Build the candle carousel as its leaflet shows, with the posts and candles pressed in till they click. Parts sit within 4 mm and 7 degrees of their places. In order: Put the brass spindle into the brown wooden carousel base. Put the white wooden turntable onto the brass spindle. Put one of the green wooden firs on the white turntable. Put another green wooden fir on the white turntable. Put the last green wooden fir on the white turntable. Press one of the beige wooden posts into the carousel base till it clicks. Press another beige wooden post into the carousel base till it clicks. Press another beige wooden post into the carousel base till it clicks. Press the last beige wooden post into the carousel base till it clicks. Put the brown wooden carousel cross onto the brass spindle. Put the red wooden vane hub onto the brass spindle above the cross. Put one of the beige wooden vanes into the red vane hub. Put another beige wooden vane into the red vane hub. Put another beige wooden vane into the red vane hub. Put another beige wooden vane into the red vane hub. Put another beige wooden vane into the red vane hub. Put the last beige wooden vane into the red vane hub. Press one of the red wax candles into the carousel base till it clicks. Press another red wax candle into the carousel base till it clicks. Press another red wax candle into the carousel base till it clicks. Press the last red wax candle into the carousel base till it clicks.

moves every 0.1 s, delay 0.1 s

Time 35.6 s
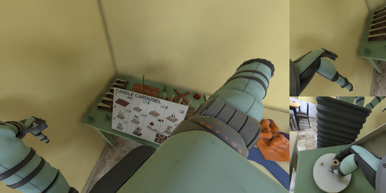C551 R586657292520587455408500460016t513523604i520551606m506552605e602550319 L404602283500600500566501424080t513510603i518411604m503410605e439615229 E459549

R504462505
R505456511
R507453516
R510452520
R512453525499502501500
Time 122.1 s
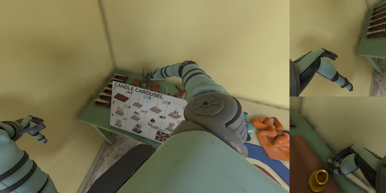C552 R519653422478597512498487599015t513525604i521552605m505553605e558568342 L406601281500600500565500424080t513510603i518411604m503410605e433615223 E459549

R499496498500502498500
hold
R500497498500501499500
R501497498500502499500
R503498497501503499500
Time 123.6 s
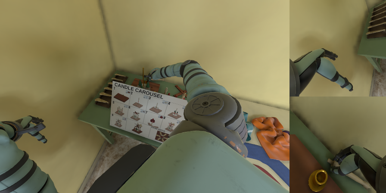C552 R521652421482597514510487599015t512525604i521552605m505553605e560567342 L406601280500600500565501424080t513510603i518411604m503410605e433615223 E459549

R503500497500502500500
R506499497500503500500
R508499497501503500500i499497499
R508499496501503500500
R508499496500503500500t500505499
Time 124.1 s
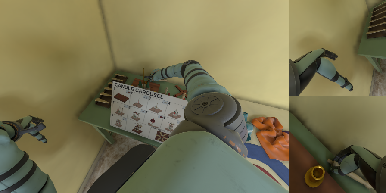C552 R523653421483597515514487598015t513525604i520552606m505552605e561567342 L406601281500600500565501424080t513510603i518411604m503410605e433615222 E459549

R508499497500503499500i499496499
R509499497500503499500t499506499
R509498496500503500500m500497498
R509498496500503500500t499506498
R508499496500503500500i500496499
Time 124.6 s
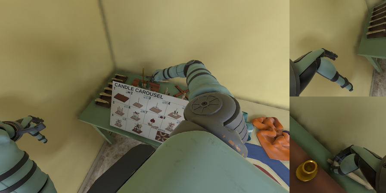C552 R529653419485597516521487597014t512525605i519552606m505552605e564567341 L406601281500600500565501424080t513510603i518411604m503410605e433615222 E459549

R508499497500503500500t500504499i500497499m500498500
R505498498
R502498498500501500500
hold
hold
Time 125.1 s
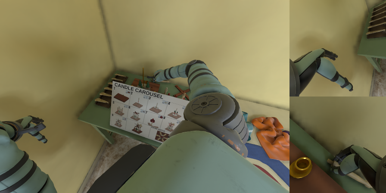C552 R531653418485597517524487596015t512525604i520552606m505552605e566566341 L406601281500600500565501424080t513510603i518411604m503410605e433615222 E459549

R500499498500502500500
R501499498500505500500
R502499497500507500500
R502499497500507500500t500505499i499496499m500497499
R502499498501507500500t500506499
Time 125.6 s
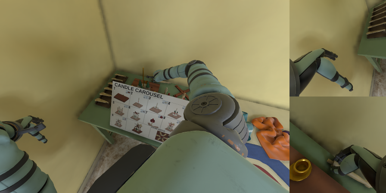C552 R532653418486597517532488594015t513525604i520552606m505552605e565566341 L406601281500600500565501424080t513510603i518411604m503410605e433615222 E459549

R502499498501508500500m500497498
R502499498500508500500t499506498
R502498498500507500500
R502498498500507499500
R501498497500507500500t500504499i500497499m500498499
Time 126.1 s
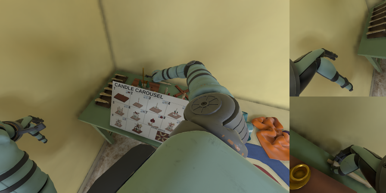C552 R533653418489597520545487589014t512525604i520552606m505552605e564567341 L406601281500600500565501424080t513510603i518411604m503410605e433615222 E459549

R501498497500507500500
R501498498500506500500
hold
hold
hold
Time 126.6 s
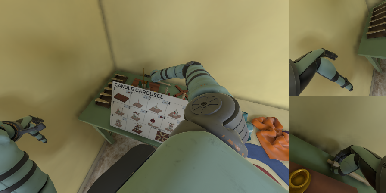C552 R534653417491597520553488584015t512525604i520552605m505552605e563568341 L406601281500600500565501424080t513510603i518411604m503410605e433615222 E459549

Rt500502500i500499500m500499500
Rt500501500i500500501m500500501
Rt500499500i500501500m500501500
Rt500498500i500501500m500502500
Rt500497500i500502499m500502499
Rt500496500i500503500m500503500
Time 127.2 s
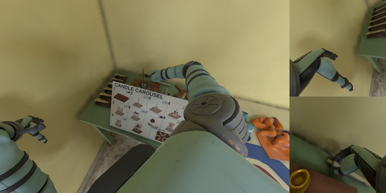C552 R534653417491597520553488584017t512524604i520553606m505554605e563568341 L406601281500600500565501424080t513510603i518411604m503410605e433615222 E459549

Rt500492500i500507500m500506500
Rt501491500
Rt501491500
Rt501493500
R501499498500499500500
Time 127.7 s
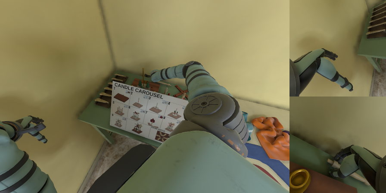C552 R534653417491597520553488584032t512516604i520560606m505561605e563568341 L406601281500600500565501424080t513510603i518411604m503410605e433615223 E459549

R502499498500496501500
R504498498499494501500t500497501
R505497497498492502500
R505497497498491502500t499500501e506492500
R505497497498491502500t499502500
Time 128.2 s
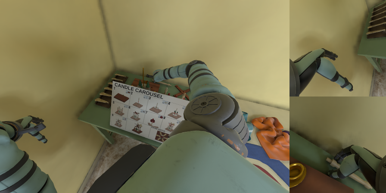C552 R535653417487598517546490588035t514513605i520561606m505561605e566566341 L406601281500600500565501424080t513510603i518411604m503410605e433615222 E459549

R507497496498493503500t499504500
R512497493500497504500t500504500
R519498491502499505500
R524498490503499506500
R528498489504499507500
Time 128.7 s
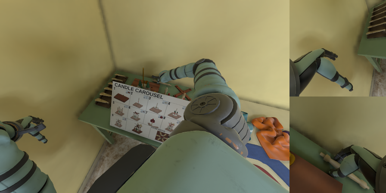C552 R542653414478596515537493593031t513517605i520561606m505561605e573563339 L406601281500600500565500424080t513510603i518411604m503410605e433615222 E459549

R529499487504499507500
R528499487503500507500
R527499488503500507500
R524499490503499506500e523508483
R521498492503499505500e519509485
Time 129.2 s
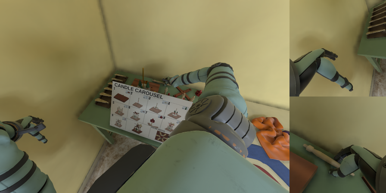C552 R557653408466592521537492593031t513517605i520561606m505561605e587563331 L406601281500600500565501424080t513510603i518411604m503410605e432615222 E459549

R514498495502500503500e513507488
R506498497e505505495
hold
hold
hold
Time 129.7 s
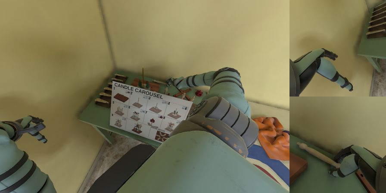C552 R561653407463590523537492593031t513517605i520561606m505561605e593565326 L406601281500600500565501424080t513510603i518411604m503410605e432615222 E459549

hold
R499498500
R498498501t500504500i500495500m500497500
Rt500506500i500493500m500495500
Ri500493500m500495500
R500498498500500501500t500506500i500493500m500495500
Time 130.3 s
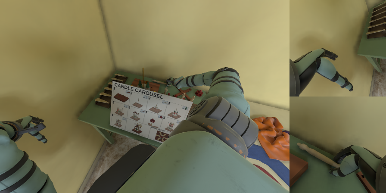C552 R561653407463590523537492593025t513520605i520557606m505558605e592565327 L406601281500600500565501424080t513510603i518411604m503410605e432615222 E459549

Rt500505500i500493500m500495500
Rt500505500i500493500m500495500
Rt500506500i500493500m500495500
Rt500501500i499497499m500495500
Rm500495500
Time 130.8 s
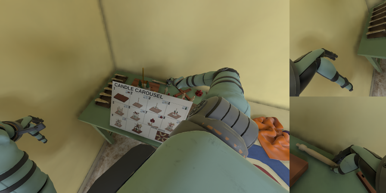C552 R561653407462590523537492593010t513527605i521548607m505551605e593565326 L406601281500600500565501424080t513510603i518411604m503410605e432615222 E459549

Rm500495500
Rt500508498i499495499m500499499
Ri500495499
Rt500507498
hold
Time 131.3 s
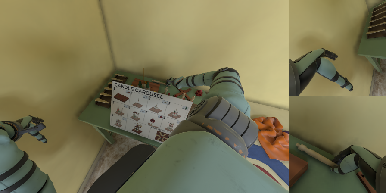C552 R561653407462590523537492593009t513526605i520547606m505548605e593565326 L406601281500600500565501424080t513510603i518411604m503410605e432615222 E459549

hold
R499499499
R499500499e501506497
R500500499
R500501498
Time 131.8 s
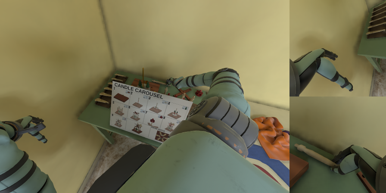C552 R561653407462590523537492593008t513526605i521546606m505548605e593566326 L406601281500600500565501424080t513510603i518411604m503410605e432615222 E459549

hold
R500500499
R500499499
R500497499
R500495498
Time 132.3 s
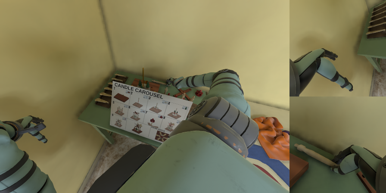C552 R561653407462590523537492593008t513526605i521546606m505548605e593567326 L406601281500600500565501424080t513510603i518411604m503410605e432615223 E459549

R500492498
R500489499
R500487499
R499487499
R499486500t502506499m500498499
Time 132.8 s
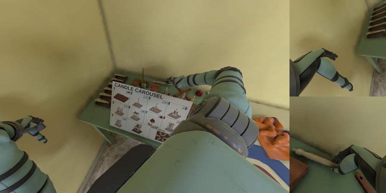C552 R561650407462590523537492593008t512526605i521546606m505549605e594563326 L406601281500600500565501424080t513510603i518411604m503410605e432615222 E459549

R499486499
R499486499
R499487499
R499488499
hold
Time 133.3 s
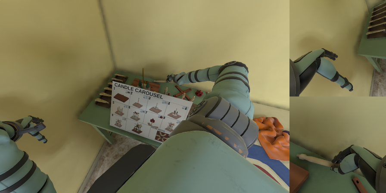C552 R560643408462590523537492593007t513527605i521545606m505549605e595557326 L406601281500600500565501424080t513510603i518411604m503410605e432615222 E459549

Ri499499500m500497499
hold
Rt500504499
hold
Rt499502499i500498499m499500500
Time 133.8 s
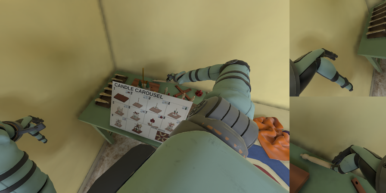C552 R560642408462590523537492593002t514531604i520544606m506547605e595556326 L406601281500600500565501424080t513510603i518411604m503410605e432615222 E459549

hold
Rt499503501i500499500m500496501
Rt499502501m501496501
Rt500496500i500505500m501504500
Rt500490500i501514501m500512500
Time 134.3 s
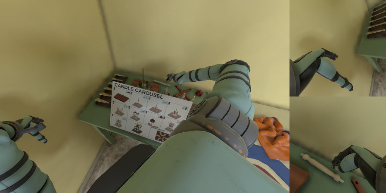C552 R560642408462590523537492593000t513533605i520543605m505544606e595556326 L406601281500600500565501424080t513510603i518411604m503410605e432615222 E459549

Rt500486500i501516500m500516500
Ri500513500
hold
Rt500497500
hold
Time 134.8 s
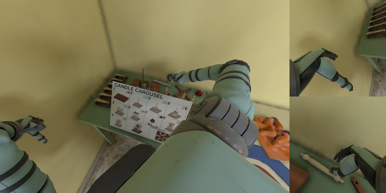C552 R560642408462590523537492593027t513520605i520559605m506560606e595556326 L406601281500600500565501424080t513510603i518411604m503410605e432615222 E459549

hold
R499498499
R494499500501501498500
R489502501501502496500
R487507501500502496500
R488511501500502497500
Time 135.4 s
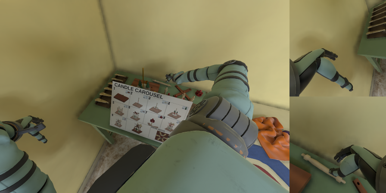C552 R557642408465591524538490592029t513519605i520560605m506560606e593557327 L406601281500600500565501424080t513510603i518411604m503410605e432615222 E459549

R493513500
R497515499
R499514499
R500511498
R500505498
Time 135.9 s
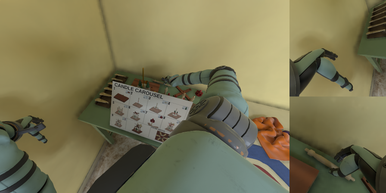C552 R554651409468591524539490591029t513519605i520560605m506560606e590566329 L406601281500600500565501424080t513510603i518411604m503410605e432615222 E459549

R500500499
R500498499
hold
hold
R501499500500502500500
R501500501
